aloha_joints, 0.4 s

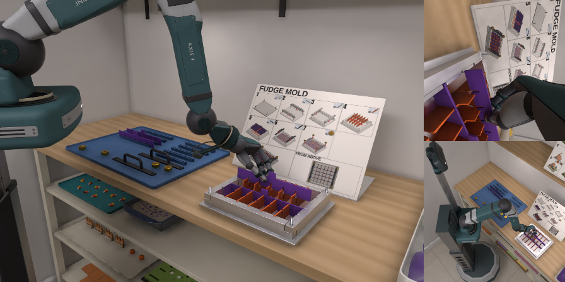R joints -3 54 117 -44 -51, 621 11 924, 44 -45 -78, 75 66 5, 0, tips 16 42 124, 24 55 125, 6 55 126. Torso joints 780. Base. Camera 336 -772 1309, 17 93 -33, 98 -18 0
[-0.050, 0.940, 2.035, -0.773, -0.889, 0.00, 0.016, 0.042, 0.124, 0.024, 0.055, 0.125, 0.006, 0.055, 0.126, 0.780, 0.000, 0.000, 0.000]

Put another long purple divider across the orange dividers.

[-0.045, 0.937, 2.031, -0.758, -0.867, 0.00, 0.016, 0.054, 0.119, 0.023, 0.048, 0.123, 0.006, 0.049, 0.123, 0.780, 0.000, 0.000, 0.000]
